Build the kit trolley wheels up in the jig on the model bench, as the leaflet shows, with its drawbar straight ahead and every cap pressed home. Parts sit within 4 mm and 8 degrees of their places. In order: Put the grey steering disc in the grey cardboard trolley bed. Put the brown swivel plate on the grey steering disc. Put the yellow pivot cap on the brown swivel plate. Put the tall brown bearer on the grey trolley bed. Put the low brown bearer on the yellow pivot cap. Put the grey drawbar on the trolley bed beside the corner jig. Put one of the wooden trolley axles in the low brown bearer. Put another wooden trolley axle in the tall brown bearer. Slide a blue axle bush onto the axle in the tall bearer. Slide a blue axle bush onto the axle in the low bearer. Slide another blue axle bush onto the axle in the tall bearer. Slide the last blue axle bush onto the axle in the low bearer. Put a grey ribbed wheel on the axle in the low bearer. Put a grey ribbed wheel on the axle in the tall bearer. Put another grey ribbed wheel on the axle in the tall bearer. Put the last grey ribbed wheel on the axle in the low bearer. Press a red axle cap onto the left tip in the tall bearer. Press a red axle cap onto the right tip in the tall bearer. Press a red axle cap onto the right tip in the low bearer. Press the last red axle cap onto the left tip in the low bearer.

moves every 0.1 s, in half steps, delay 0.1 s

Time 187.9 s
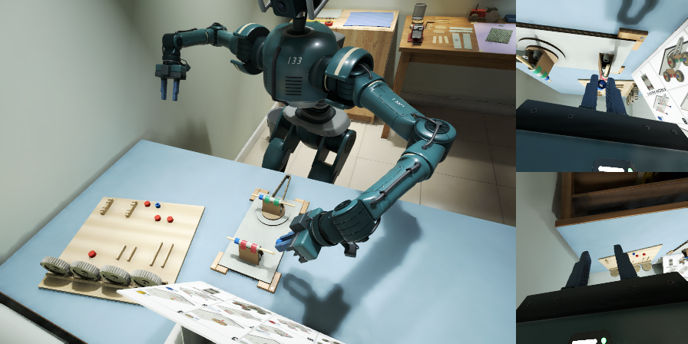C544 R400641506482580443596501470039e445615601 L500655342437572529454496411014e588612378

L492530494
L489522499
L492516502500500500500
hold
hold
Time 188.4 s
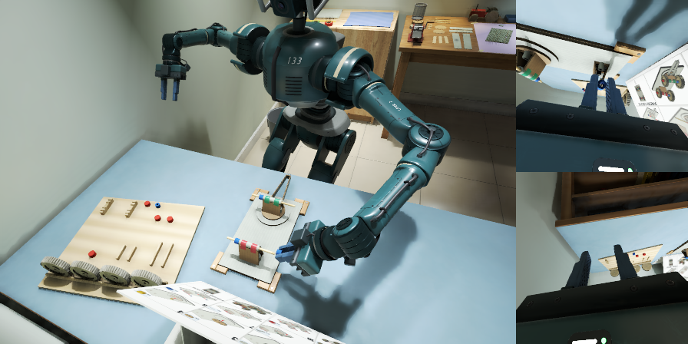C544 R400641506482580443596501470039e445615601 L498661341436571530458500409014e586614378

hold
L500502500
L498506501
L496510501
L497512503e500496500
L499512503501498502500
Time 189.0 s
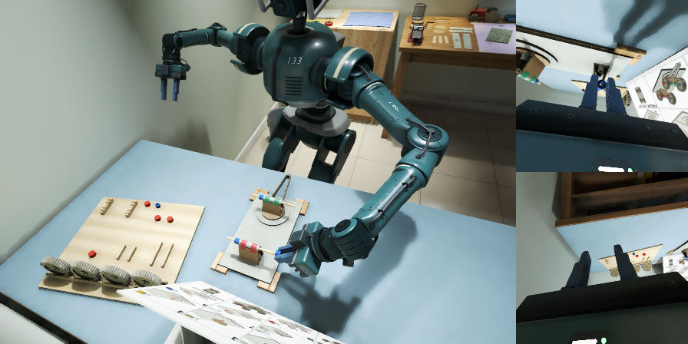C544 R400641506482580443596501470039e445616601 L498663342436571530458500409014e586614378

hold
hold
hold
L500502500
L500502500499502498500
L498502501
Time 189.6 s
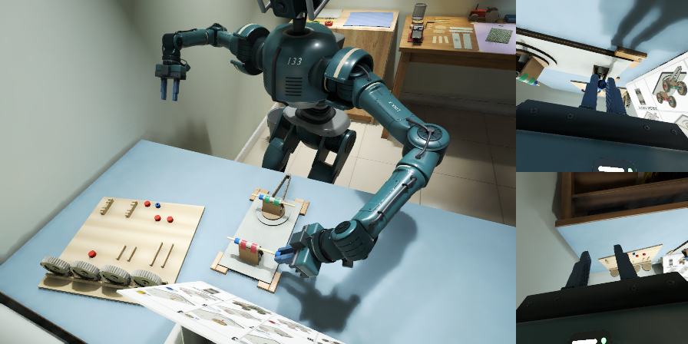C544 R400641506482580443596501470039e445616601 L498664342435570529459500409014e586614378

L496500501
L496500501502500499500
L497500503
L495500504
L493500504
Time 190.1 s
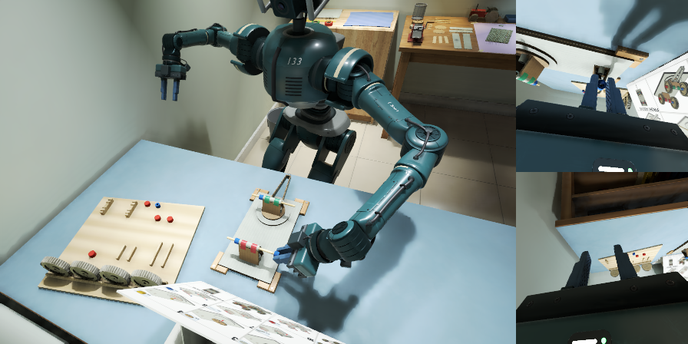C544 R400641506482580443596501470039e445616601 L497664342436571530458501409014e585614378

L490500503
L489500504
L489500506
L489500506
L491500505
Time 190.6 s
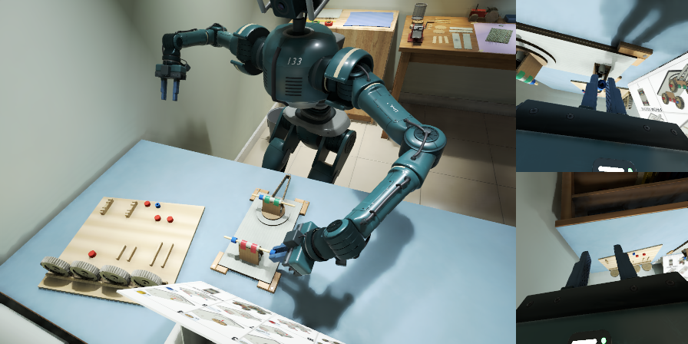C544 R400641506482580443596501470039e445616601 L494664343436571530458501409014e584614377

L491500505
L489500506
L489500506
L491500505
L490500503
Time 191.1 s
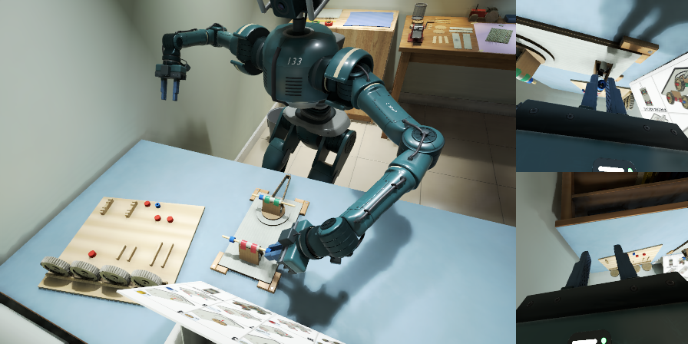C544 R400641506482580443596501470039e445616601 L492664345436571530458501409014e583615377

L490502503
L490502503
L491500505
L489500506
L489500506
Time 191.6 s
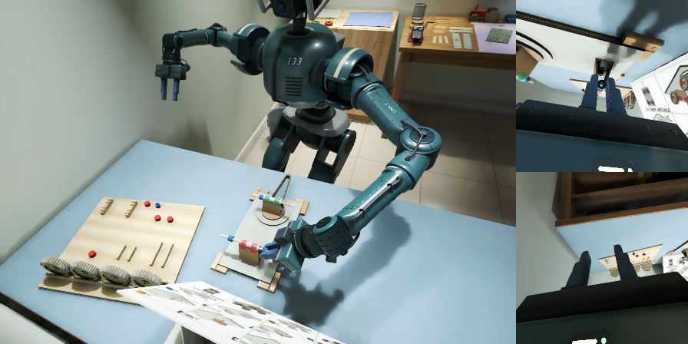C544 R400641506482580443596501470039e445616601 L489664346436571530458501409014e581615377

L492500502
L496500501
hold
hold
R505500484500500500503
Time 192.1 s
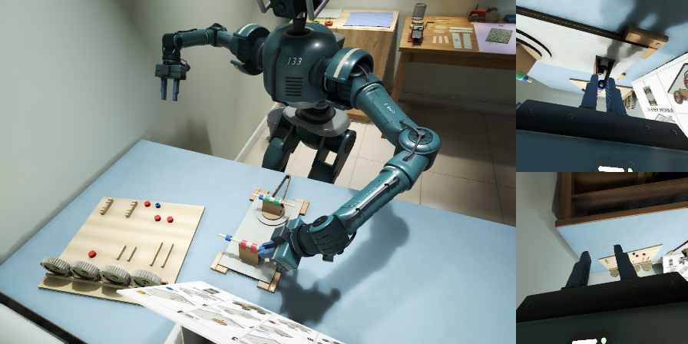C544 R400641506482580443596501470039e445616601 L488664346436571530458501409014e581615377

R514500464498500501494
R520502439498498501500
R527502422498498501492
R531502408498498501494
R533502401498498501492
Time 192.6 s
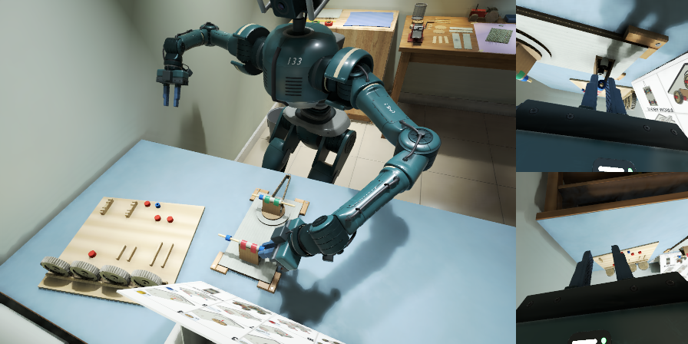C544 R406641489482579442596501471027e433611593 L488664346436571530458501409014e581615377

R536502398498498501494
R536500398498498501492e426466414
R535500400497498499500
R535500400496498499494
R535502400e449472394
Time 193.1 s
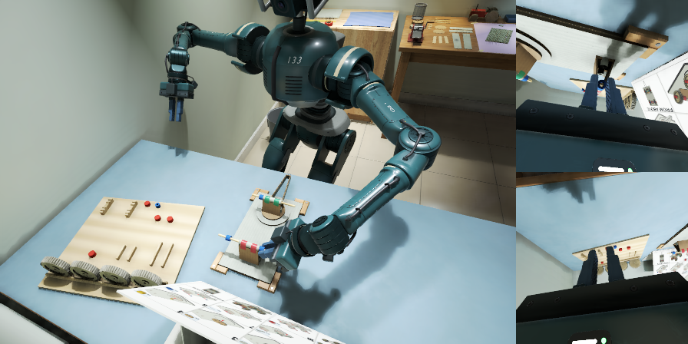C544 R415642463483578440596500473010e414603570 L488664346436571530458501409014e581614377

R533500401496498501497
R533500399
R535504400498498501497
R535506400498498501500
R533508401496498501500e492490391
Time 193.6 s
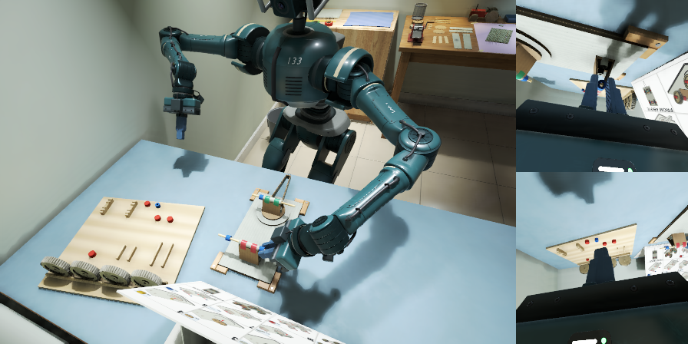C544 R425643436484577439597500475000e406598540 L488664346436571530458501409014e581615377

R533514401498496501500
R536516402498494501500
R538520402498494501500
R536518402498494501500e523508400
R536518402
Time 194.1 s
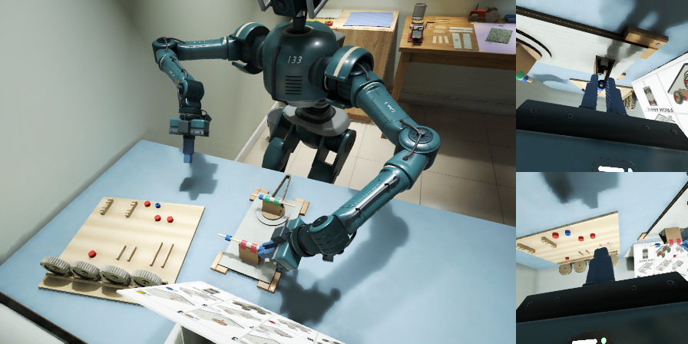C544 R435647410486576437598500479000e409599512 L488664346436571530458501409014e581614377

R536518402498496501500
R536518402498494501500e539514412
R534520403498494501500
R534518403498494501500
R534520403498494501500
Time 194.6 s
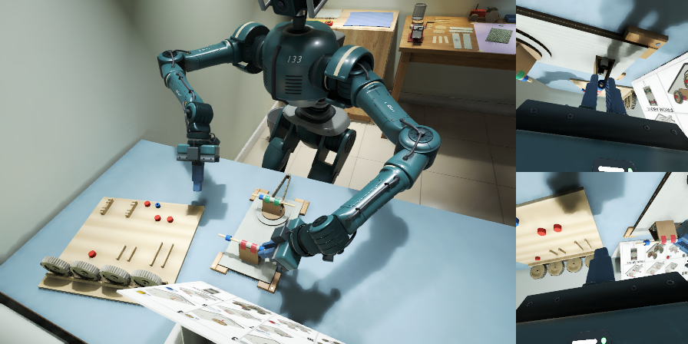C544 R445652384489576436599500484000e421603488 L488664346436571530458501409014e581614377

R530522404498494501500e566522424
R528530409 Le502504499
R520540424
R515544443
R507540462
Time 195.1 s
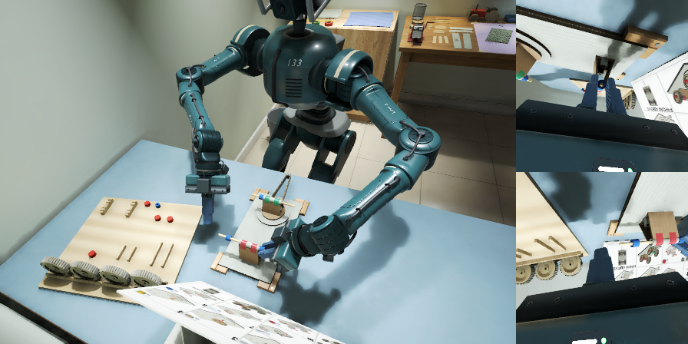C544 R452661363491576435599500486000e438611471 L488664346436571530458501409014e581614376

R502528474
R498514486
hold
hold
hold
hold
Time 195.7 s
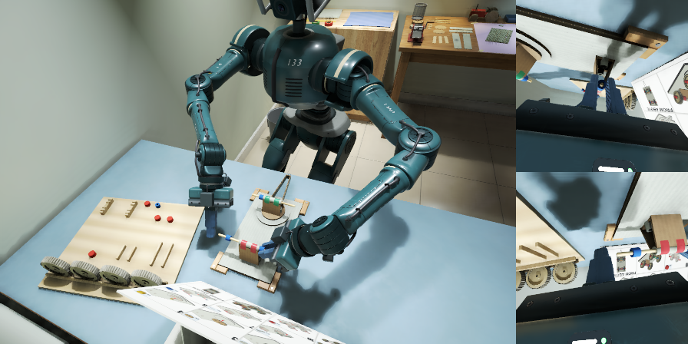C544 R453665359491575435599500486000e442614468 L488664346436571530458501409014e581614376

hold
hold
hold
hold
R501500497
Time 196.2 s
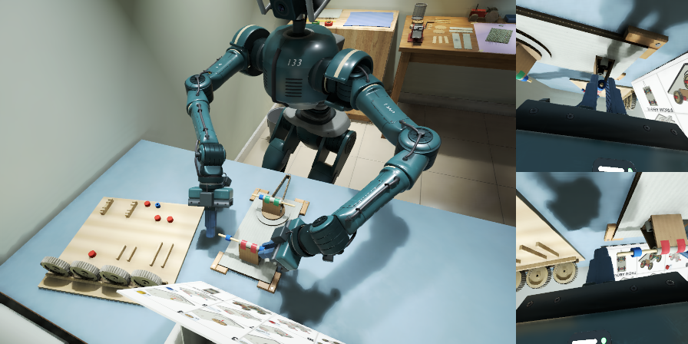C544 R453665359491575435599500486000e442614468 L488664346436571530458501409014e581614376

R503498497
R510498497
R511498496
R511500494
R511500494
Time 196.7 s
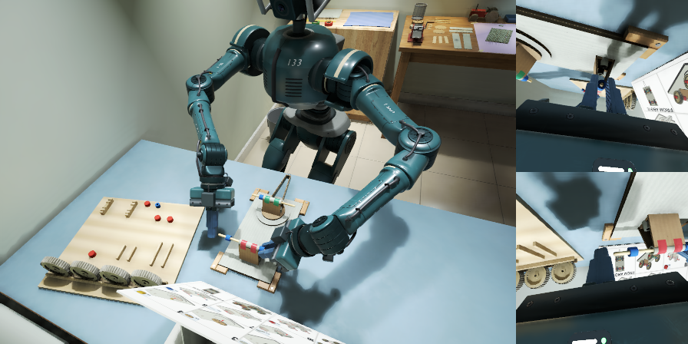C544 R454664358491575435599500486000e444614467 L488664346436571530458501409014e581614376

R511500494 L502500499
R511500494
R511500496
R513500496499498498500
R513500494
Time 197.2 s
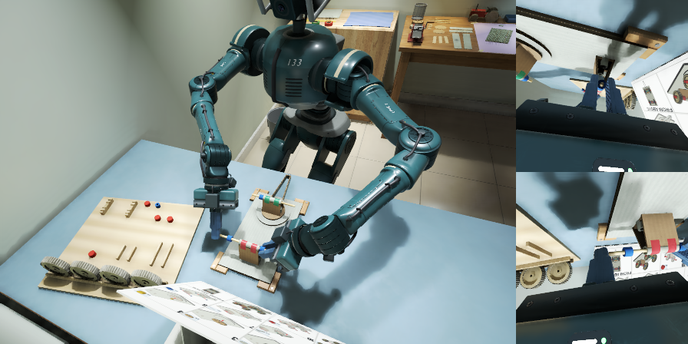C544 R457664357491575435599500486000e446614466 L488664346436571530458501409014e581614376

R511500494
R511500494
R511500494
R511500494
R510500497
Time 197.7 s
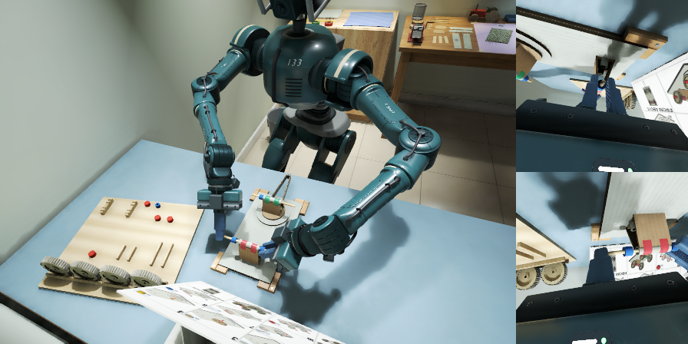C544 R460664356492575435599500487000e449614464 L488664346436571530458501409014e581614376

R508500498
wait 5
R502500499
hold
hold
hold
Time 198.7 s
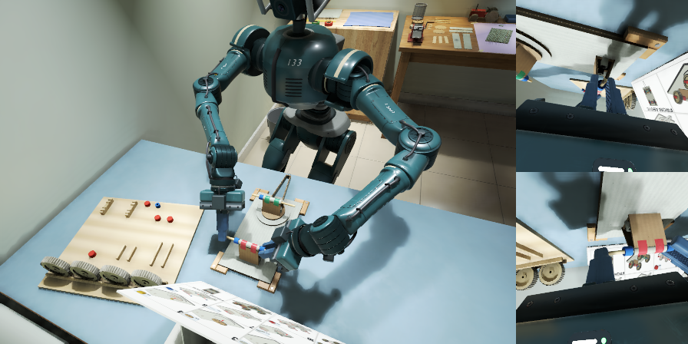C544 R461664355492575435599500487000e449614464 L488664346436571530458501409014e581614376

L500500500500500500515
L500500500500500500512
hold
hold
hold
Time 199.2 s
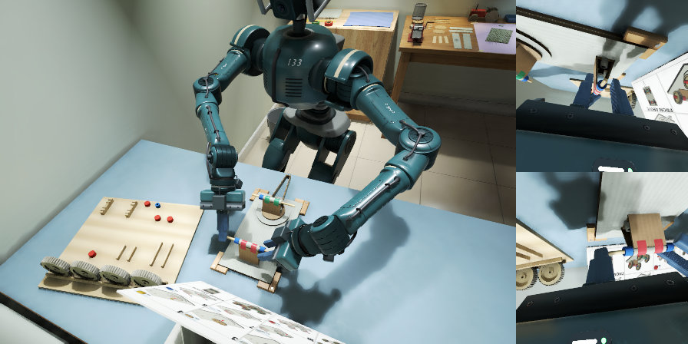C544 R461664355492575435599499487000e450614464 L488664346436571530458501409029e581614377

hold
hold
hold
hold
R493496504 L506484498
R482492510 L513468494
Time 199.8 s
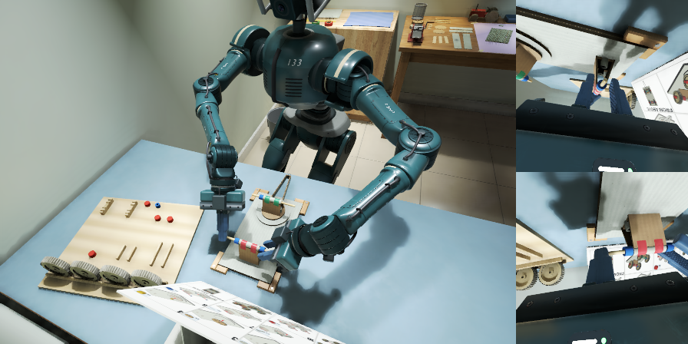C544 R461664355492575435599499487000e449614464 L489663346436571530458501409026e581614377

R472486517 L517452494496502499505
R466482524 L516448497491506499500
R463480535e449478531 L505460509485514499500
R466482545 L492478520479522499500
R470484550 L483486524474524498505
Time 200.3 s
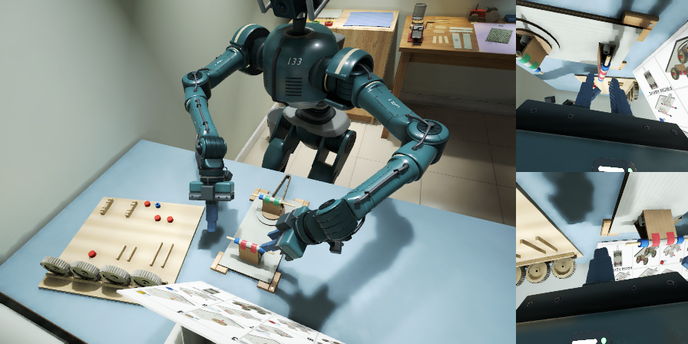C544 R452659363492575434599500487000e437610471 L491652347439574528450492414031e584609377

R473486553 L482488523472524498497
R475482552 L482486523472524498500
R473484553e456480546 L483488524472524498500
R473486553 L483488524474524498500e491496499
R473484553 L482488523474524498500
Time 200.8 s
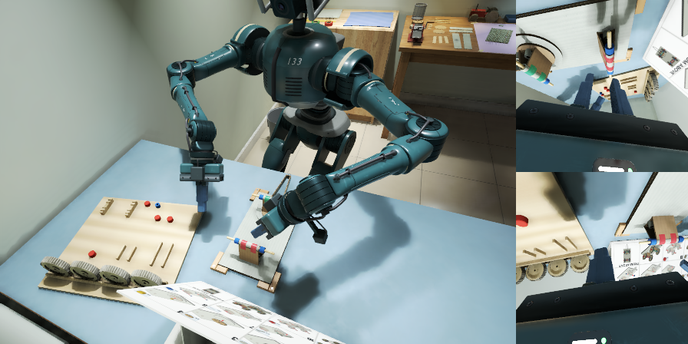C544 R445655377491575434599500487000e424606483 L486650353446582521432473431028e582608377

R475482552 L480484523472524498500
R475486552 L480490523472524498500
R475484552 L474492523474524498500
R473484553 L466496526474524498500
R473486553 L457502529472524498500
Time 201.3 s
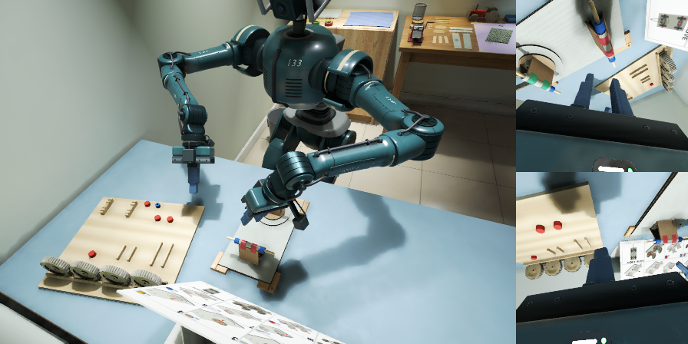C544 R438651391492575434599500487000e415603497 L479647360451587512419461456028e577605376

R472486551 L454504527472524498500
R474484550e479486553 L452504528474524498500e459486496
R475484552 L450502529475524500500
R475486552 L450502529472524498500
R473486553 L452504526472524498500
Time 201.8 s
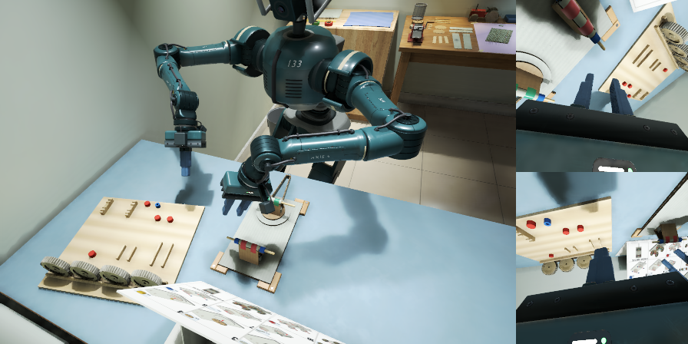C544 R431647405492575434599500487000e410601511 L467648367454589500412455486028e566602375

R475490554 L452504526472522498500
R479494557 L452502526474522498500
R481496559e490494560 L450500529472524498500
R480498557 L450502529473524500500
R480498557 L450502529473524500500
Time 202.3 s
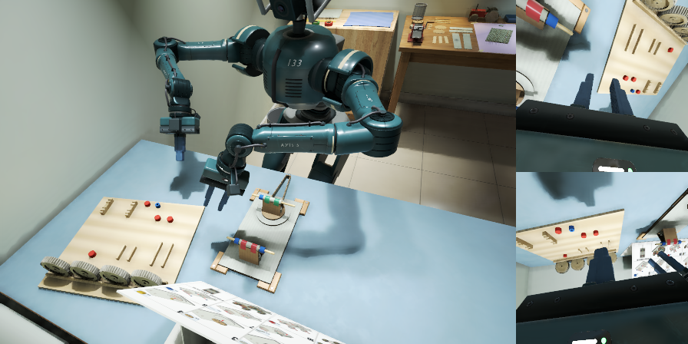C544 R425644420492575434599500487000e406600527 L454648374454588488412456517028e554599375

R481500559 L450504527474524498500
R481496559 L450502527472524498500
R482498556 L450502529472524498500
R482498556 L447506530472524498500
R482498556 L440512530474524498500e440492521
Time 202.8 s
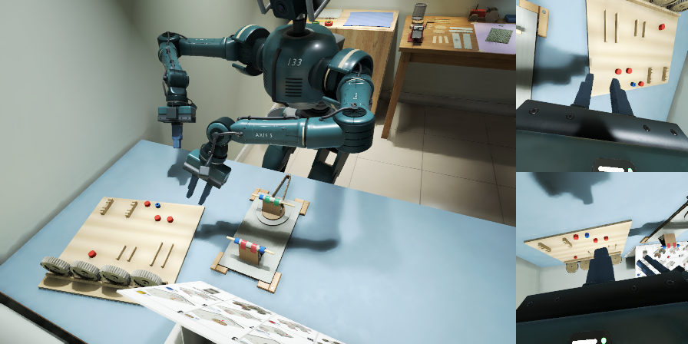C544 R421644435492575434599500487000e406602544 L440649381452584476418466546028e540598379

R480498557 L435518533474524498500
R479498557501500502500 L431520535473522500500
R479498557 L432524537473522500500
R481498559 L431524535472524498500
R481498559 L430522537472524498500
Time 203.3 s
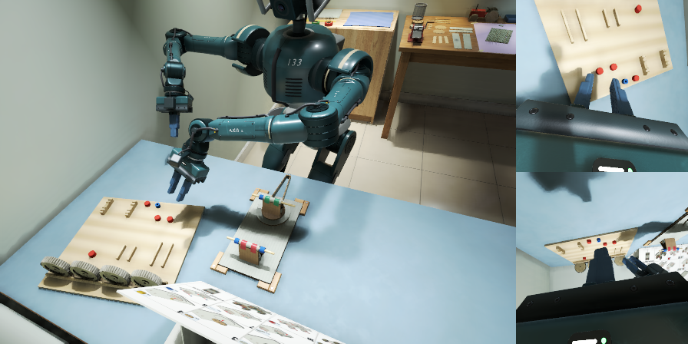C544 R415644450491575434599501487000e410604561 L422655390447578467430482569028e522599387

R481498559 L430522537472524498500
R483498558 L430524537474524498500
R482498556 L435528533477522499500e444516549
R484500549e530506549 L449540523484516501500
R486500542 L465548509490508501500
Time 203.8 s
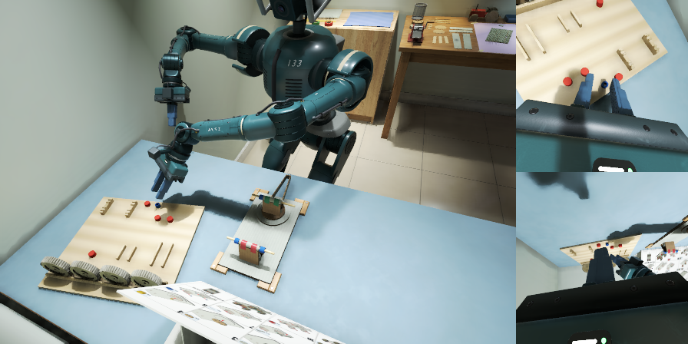C544 R410643465491575434599500487000e418607576 L405663399441571462445499583028e507604399

R489498531 L480546502
R492500521 L490538501
R495500510 L496518499
R499500503
hold
